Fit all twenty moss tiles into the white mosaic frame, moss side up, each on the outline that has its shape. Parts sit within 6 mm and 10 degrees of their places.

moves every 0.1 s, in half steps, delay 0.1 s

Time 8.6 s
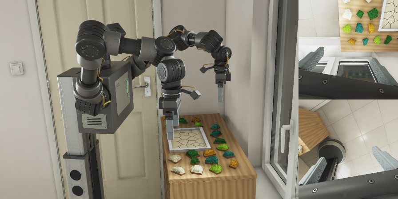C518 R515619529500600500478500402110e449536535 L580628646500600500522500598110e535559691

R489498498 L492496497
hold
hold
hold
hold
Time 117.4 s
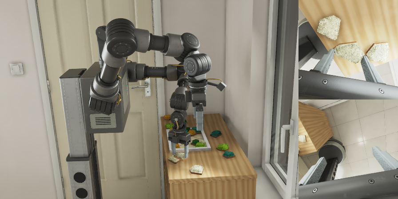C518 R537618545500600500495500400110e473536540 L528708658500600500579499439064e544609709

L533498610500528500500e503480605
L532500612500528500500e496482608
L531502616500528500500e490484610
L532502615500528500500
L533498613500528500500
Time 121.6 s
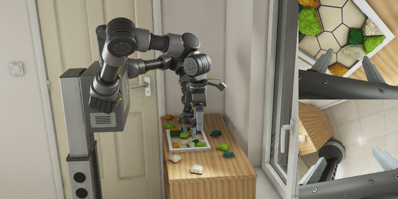C518 R537618544500600500495500400110e474535539 L548708720500600500549500413070e534603771

L494500618500448500500
L492498622500448500500
L494496618502450501500
L497498618502448501500
L499498614500448500500e434500553
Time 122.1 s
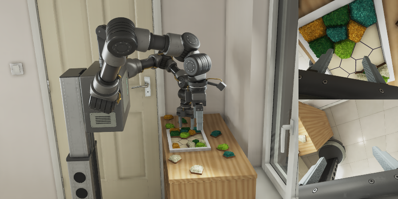C518 R537618545500600500495500400110e473536539 L547707754500600499585500447070e516605795

L498500616500448500500e438498548
L497500613500450500500e444500537
L498500616503450499500e450502532
L498498619503448499500
L497498620500448500500
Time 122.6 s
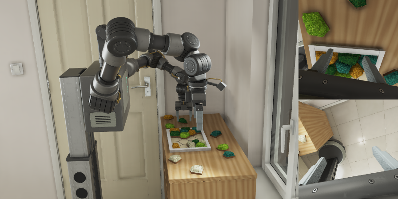C518 R537618545500600500495500400110e474535539 L546707784500600499600500492070e500605807

L496500612500452500500
L495500602502456501500
L497502577503466499500
L500506550501478498500
L503506528500488500500
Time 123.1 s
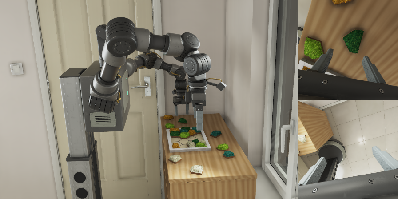C518 R537618545500600500495500400110e474535539 L545707812500600500594500533070e492607811

hold
hold
hold
hold
L498508499501500498490
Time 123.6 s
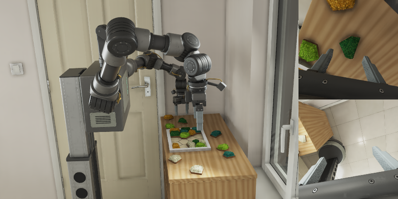C518 R537618545500600500495500400110e474535539 L546708816500600499592500538070e493608810

L498518499
L498530499500502500500
L499536497
L499536497
L499532497e510506492
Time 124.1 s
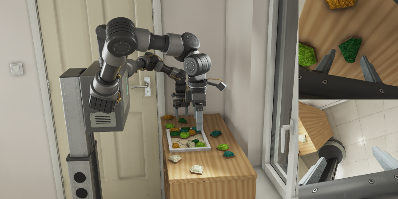C518 R537618545500600500495500400110e474535539 L546715815500600500593500537060e494611810

L498526499
L499518502
hold
hold
L500500500
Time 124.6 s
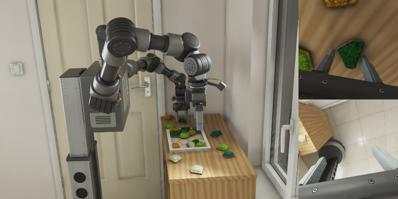C518 R537618545500600500495500400110e473535539 L545720816500600500593500537060e497613808

hold
L500500500500500500472
hold
hold
hold
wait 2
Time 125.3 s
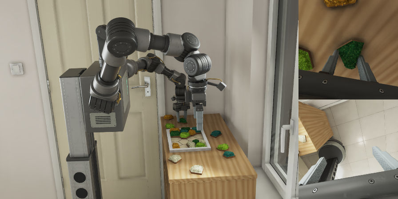C518 R537618545500600500495500400110e473536539 L545720816500600500593500537044e497613808

L500498500
L500490500
L499480502
L500472500
L501466496
L503460485500502500500
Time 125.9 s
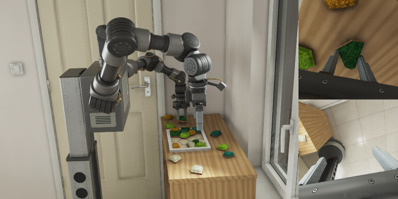C518 R537618545500600500495500400110e474536539 L545715816500600500593500537044e495611809

L504458472500504500500
L515466448502508501500
L527476422501512503500
L535488396499516502500
L533498378500518500500e551494469
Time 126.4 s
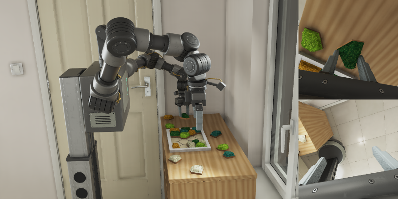C518 R537618545500600500495500400110e474535539 L549707805500600500595500532044e496607809

L532504375500518500500e561496461
L533504373498518499500e566498455
L536504380497518501500
L539502382500518500500
L534500391500516500500
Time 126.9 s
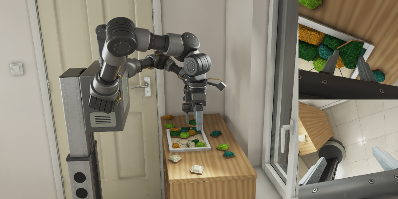C518 R537618545500600500495500400110e474535539 L559708769500600500599500514044e512606798

L528500403498514499500
L516514432500510500500
L510524459500506500500
L505518482
L501506496498502499500e505498496
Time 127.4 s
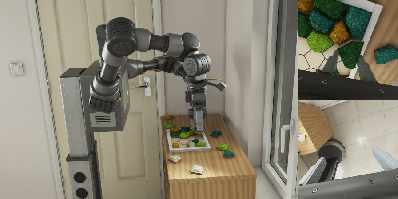C518 R537618545500600500495500400110e474535539 L564710750500600500600500505044e525609785

L500500500
hold
L500500500
L500506500
L498510499
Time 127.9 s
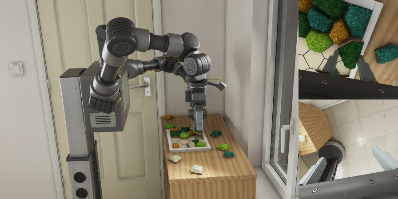C518 R537618545500600500495500400110e474535539 L564711750500600500600500504044e525609784

L498516499
L498518499
L500518500
L500516500
L503514502
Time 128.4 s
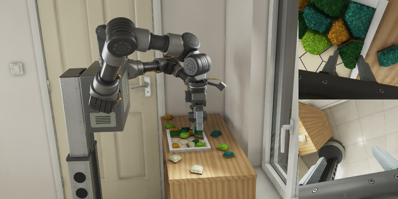C518 R537618545500600500495500400110e474535539 L564716749500600500600500504044e526612783

L506510506
L504508505
L502508501
hold
hold
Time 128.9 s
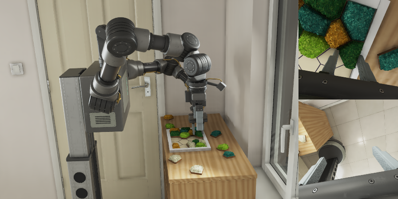C518 R537618545500600500495500400110e474535539 L565718750500600500600500504044e526614783

hold
L502500501500500500514
L502500501500500500504
L502496501
L503488499
L500478500
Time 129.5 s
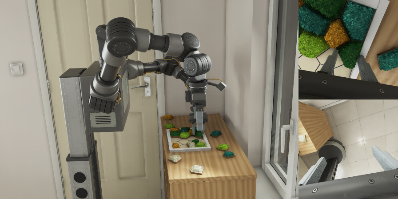C518 R537618545500600500495500400110e474535539 L565718750500600500600500504048e526613782

L500466500
L501460496500504500500
L504458486500510500500
L516466465500520500500
L528482439500532500500e536480449
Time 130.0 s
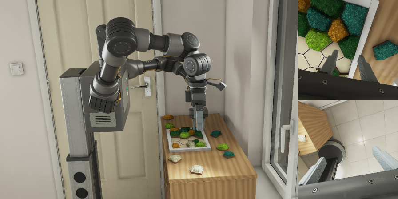C518 R537618545500600500495500400110e474535539 L566708748501600500600499499048e526608783

L538494417502544501500
L542500400502552501500
L542502393500556500500
L540502392500558500500
L540502395500558500500
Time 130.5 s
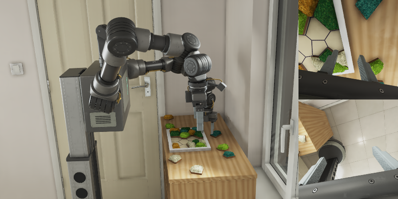C518 R537618545500600500495500400110e474535539 L575707727500600500592500461048e538606764

L542502393500556500500
L542500389498558499500
L539500389498558499500e517500380
L537498397500554500500e508500376
L532494408501548498500e502508388
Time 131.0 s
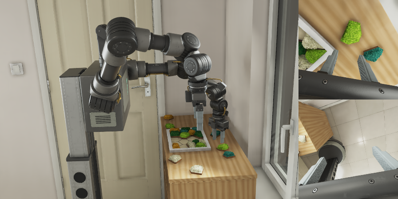C518 R537618545500600500495500400110e474535539 L587708695499600500555500416048e545607733

L525498426499538497500e497518414
L517504452498524499500e494522441
L512508474500514500500
hold
hold
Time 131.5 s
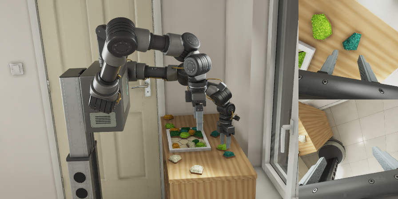C518 R537618545500600500495500400110e474535539 L592708680499600500531500405048e544611711

L502498501
hold
hold
L500510500498500499505
L501520498
L501528498500500500500
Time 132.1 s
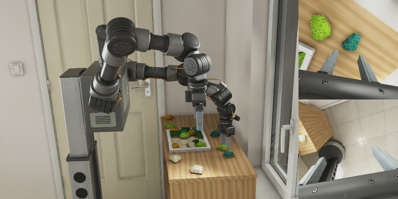C518 R537618545500600500495500400110e474535539 L592708680500600500531500405048e544612710

L504534498e494538477
L501536498e493542481
L500534500
L501524498
L501516498
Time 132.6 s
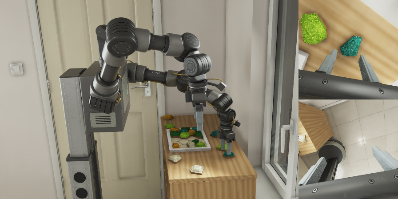C518 R537618545500600500495500400110e473535539 L593717680500600500531500405053e543621706

L498508499
hold
L500500500
hold
hold
